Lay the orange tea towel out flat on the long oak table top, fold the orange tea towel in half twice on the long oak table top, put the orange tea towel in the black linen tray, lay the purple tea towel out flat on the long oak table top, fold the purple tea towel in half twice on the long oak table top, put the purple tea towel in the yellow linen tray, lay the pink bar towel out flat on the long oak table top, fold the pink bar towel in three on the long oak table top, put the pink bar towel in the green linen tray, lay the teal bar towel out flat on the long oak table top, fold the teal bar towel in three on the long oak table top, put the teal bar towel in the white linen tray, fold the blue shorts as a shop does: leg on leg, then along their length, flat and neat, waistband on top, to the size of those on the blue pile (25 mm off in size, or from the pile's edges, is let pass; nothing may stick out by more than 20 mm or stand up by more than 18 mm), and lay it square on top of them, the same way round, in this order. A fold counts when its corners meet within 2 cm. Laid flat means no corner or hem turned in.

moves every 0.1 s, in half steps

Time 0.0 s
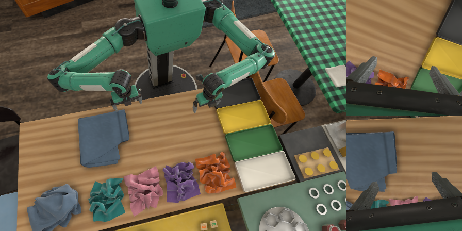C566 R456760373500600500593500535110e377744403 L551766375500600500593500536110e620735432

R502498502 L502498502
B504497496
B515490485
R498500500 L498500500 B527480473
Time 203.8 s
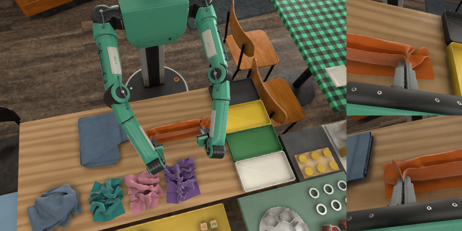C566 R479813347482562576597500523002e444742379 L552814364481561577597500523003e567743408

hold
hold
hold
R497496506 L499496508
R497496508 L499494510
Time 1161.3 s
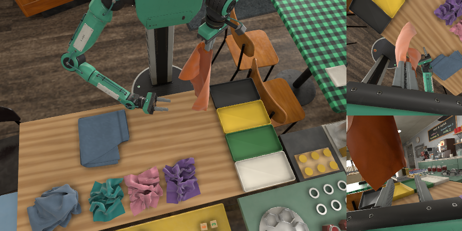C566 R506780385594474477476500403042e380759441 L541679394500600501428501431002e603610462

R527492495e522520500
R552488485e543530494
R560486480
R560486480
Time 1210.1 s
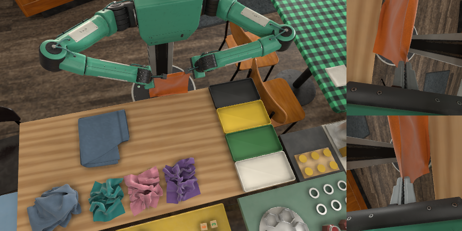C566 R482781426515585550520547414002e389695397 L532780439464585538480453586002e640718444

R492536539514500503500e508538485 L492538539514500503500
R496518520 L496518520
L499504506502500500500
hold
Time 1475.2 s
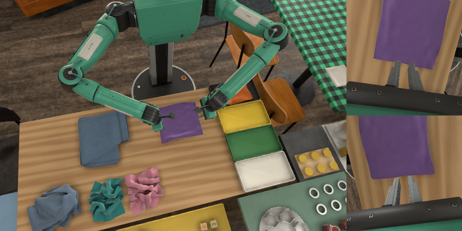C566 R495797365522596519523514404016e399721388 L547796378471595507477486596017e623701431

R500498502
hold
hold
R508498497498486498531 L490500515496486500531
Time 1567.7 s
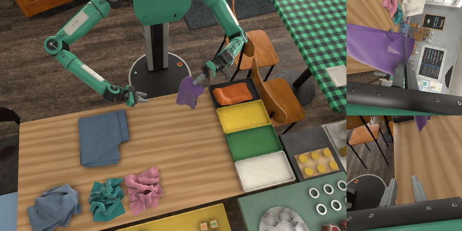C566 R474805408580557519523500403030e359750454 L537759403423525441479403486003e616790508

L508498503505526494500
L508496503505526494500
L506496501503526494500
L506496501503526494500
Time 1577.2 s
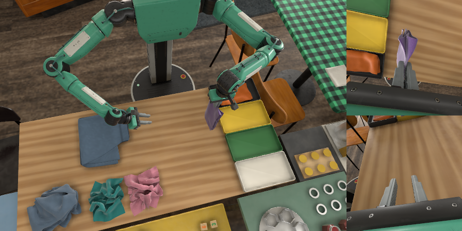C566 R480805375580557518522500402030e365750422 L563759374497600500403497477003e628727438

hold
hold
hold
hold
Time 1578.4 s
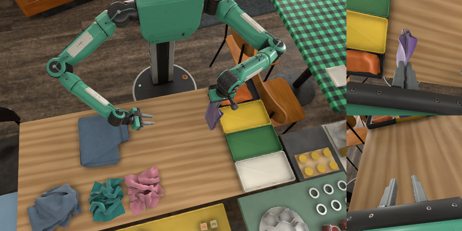C566 R484805374580557518522500402030e369750421 L563759374497600500403497477003e631728435

L475498510 B506511500
L473498511 B507512500
L473498511 B507513500
L471498509 B507514500
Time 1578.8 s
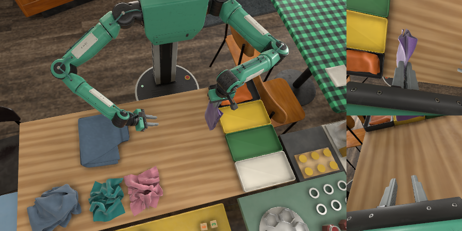C566 R490805372580557518522500402030e375750419 L562759374497600500403497477003e633728432

L471498511 B507514500
L471498511 B508514500
L469498511 B508515500
L469498511 B508515500
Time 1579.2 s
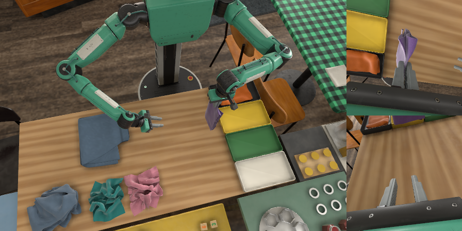C566 R497805370580557518522500402030e381750418 L562759374497600500403497477003e637728427

L471498511 B508514500
L471498511 B507513500
L471498509 B507513500
L475498510 B507512500
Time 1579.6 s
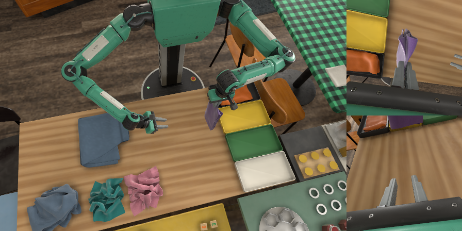C566 R503805369580557518522500402030e388750416 L562759374497600500403497477003e639728423

L479498510 B506511500
L479500508 B505510500
L481498508 B505509499
L485498507 B504507500
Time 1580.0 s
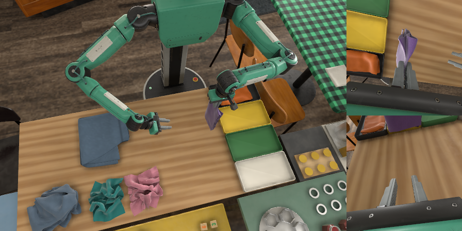C566 R507805367580557518522500402030e393750415 L562759374497600500403497477003e641728419

L489498505 B503505500
L493498505 B502504500
L495496506
hold
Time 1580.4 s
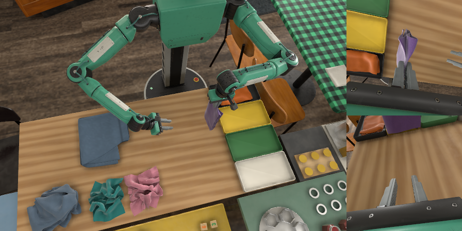C566 R509805367580557518522500402030e395750414 L562759374497600500403497477003e642728418

hold
hold
hold
hold
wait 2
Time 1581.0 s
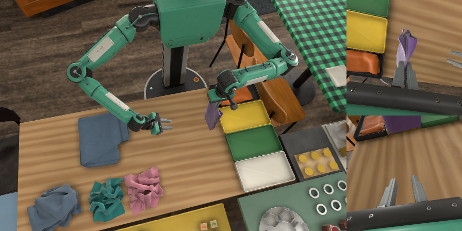C566 R509805367580557518522500402030e395750414 L562759374497600500403497477003e642728418

L514506505497500506500e523496514
L525514509497500512500e543494528
L533516511496500516500e551504535
L533516511496500516500
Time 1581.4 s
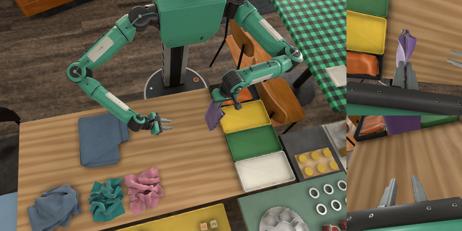C566 R509805367580557518522500402030e395750414 L566761375490599498403490477003e649728423

L531516509496500516500
L529516509496500516500
L529516509496500516500
L529516507496500516500
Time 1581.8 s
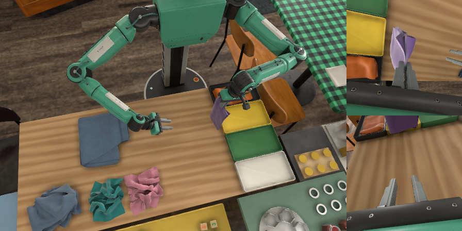C566 R509805367580557518522500402030e394750414 L572765376478598495405478478003e658734431

L525522509496500518500e530544541
L517524508494500522500e528550543
L514526505494500523500
L516526504494500522500
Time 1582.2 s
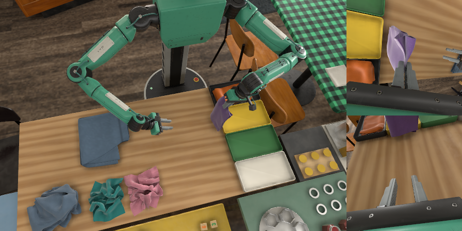C566 R509805367580557518522500402030e395750414 L577771377464593492409463479003e665743440

L523520506496500518500
L533516509497500514500
L537512510497498514500
L537512512497498512500
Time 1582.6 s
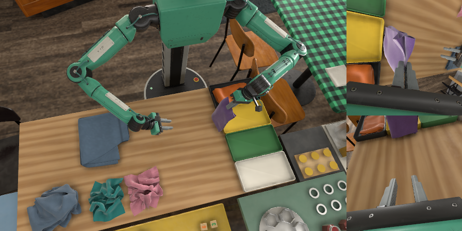C566 R509805367580557518522500402030e395750414 L583774378454588489414452480003e671747450

L537514512497500512500
L537514512497502512500
L535514511497500512500
L531512511497500510500
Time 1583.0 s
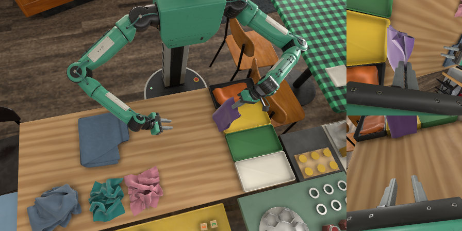C566 R509805367580557518522500402030e395750414 L591778380446583487419445481003e676750460

L521506508499500506500
hold
hold
hold
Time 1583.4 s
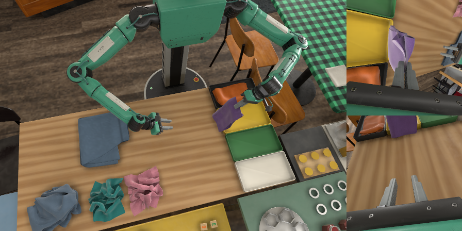C566 R509805367580557518522500402030e395750414 L593779381444582487420443481003e677750463

hold
hold
hold
L512508505498500502500
L522520506498500504500
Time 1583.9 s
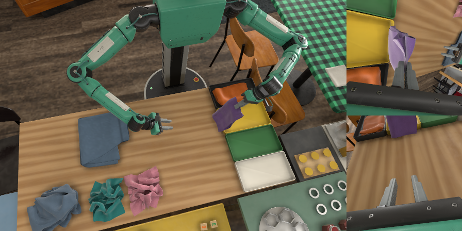C566 R509805367580557518522500402030e395750414 L595780381444582486421442481003e677750464

L527524509499500506500
L527522509499500506500
L527522509497500506500
L525522509
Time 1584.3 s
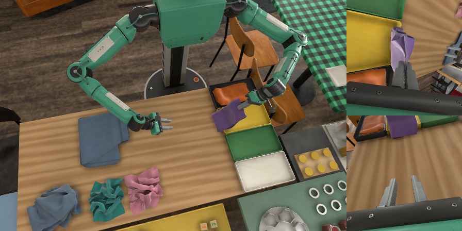C566 R509805367580557518522500402030e395750414 L601786383440579486423439482003e679752470

L527522509500500504500
L527522509500500504500
L527522509497500506500e506498521
L527522509
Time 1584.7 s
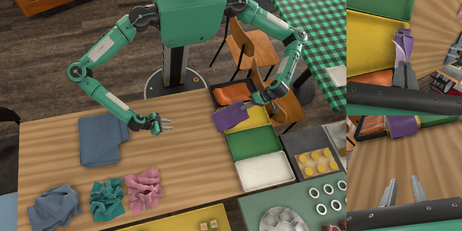C566 R509804367580557518522500402030e395750414 L607791384438577485425436483003e681753476

L527522507500500504500
L527522507
L525524509
L525524511498500502500
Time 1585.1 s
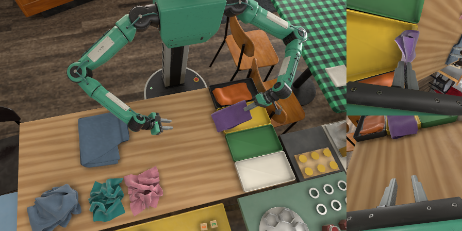C566 R509805367580557518522500402030e395750414 L612796386437576485426435483003e682753480

L525524509
L525524509
L525524509500500502500
L527526509
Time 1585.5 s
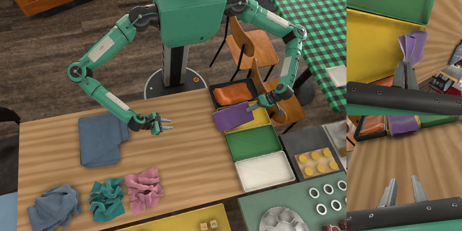C566 R509805367580557518522500402030e395750414 L618802387435575485427434483003e683754483

L527524509500500502500
L525522509
L514514505
L504504502
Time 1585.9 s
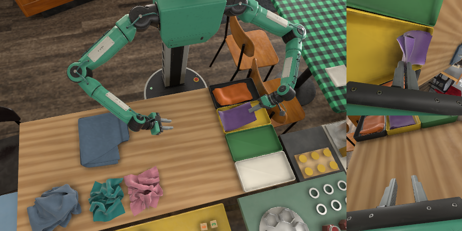C566 R509804367580557518522500402030e395750414 L622806388435574485428433483003e683755486

hold
hold
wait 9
L510504505500500502500
L521510508
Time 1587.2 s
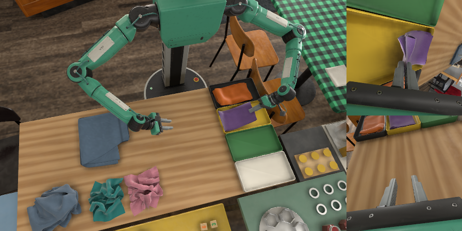C566 R509805367580557518522500402030e395750414 L624807388434574485428433483003e683755486

L525514509498500502500
L523514508498500502500
L523514506
L523514506500500502500
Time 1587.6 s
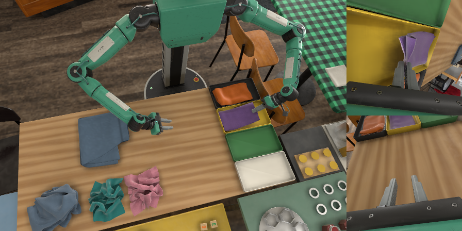C566 R509804367580557518522500402030e395750414 L629810390434573484429432484003e683755489

L523514506
L523514506500500502500
L522512506
L522514506500500502500
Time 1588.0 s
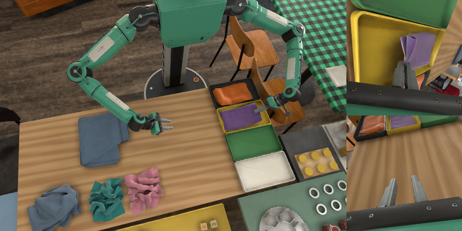C566 R509805367580557518522500402030e395750414 L634813391433572484430431484003e683755490

L520514506498500504500
L516514506e489528507
L514514503498500504500e477560510
L514516505499500506500e463584512
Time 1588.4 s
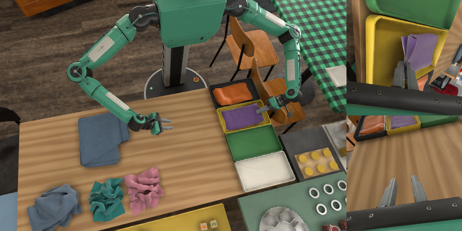C566 R509805367580557518522500402030e395750414 L638817391430570484432428485003e681762492

L512514503499502506500e445604509
L515516508500500504500e433608505
L511514509e451574503
L505506507500498500500e480528500
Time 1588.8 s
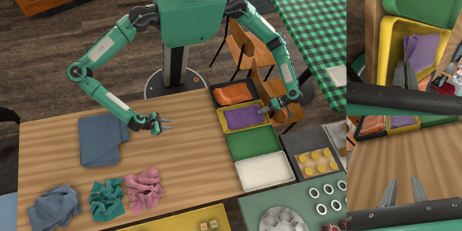C566 R509805367580557518522500402030e395750414 L641820392429568483434427485003e670781494

hold
hold
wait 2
L498498500
hold
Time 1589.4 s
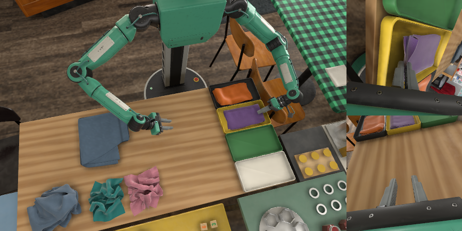C566 R509805367580557518522500402030e395750414 L640820392429568483434427484003e670781494

L498498500
hold
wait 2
L500498502500500500514
L500498502500500500512
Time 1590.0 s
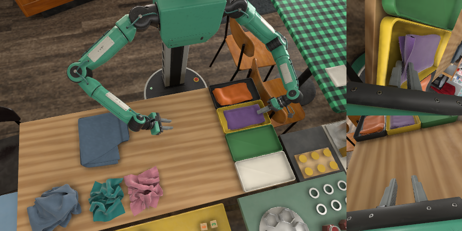C566 R509805367580557518522500402030e395750414 L640820392429568483434427484017e670781494

hold
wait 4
L506492503e496506496
L514488505e492510495
L518486506e485518492
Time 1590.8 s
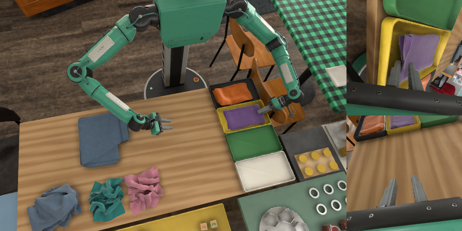C566 R509805367580557518522500402030e395750414 L642819392429568483434427484015e669782494

L518484506e481522490
L518478506500500498500e491510491
L522474506503500494500
L523470506503500492500
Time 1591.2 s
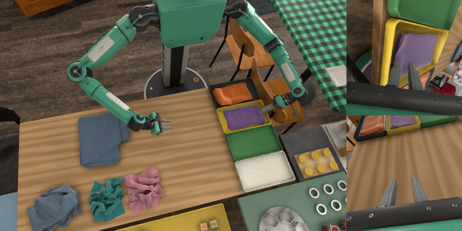C566 R509804367580557518522500402030e395750414 L646815393430569483432428484015e668784494

L521468510501500490500
L505462513504500480500
L484456517507500471500
L474450518508500465500
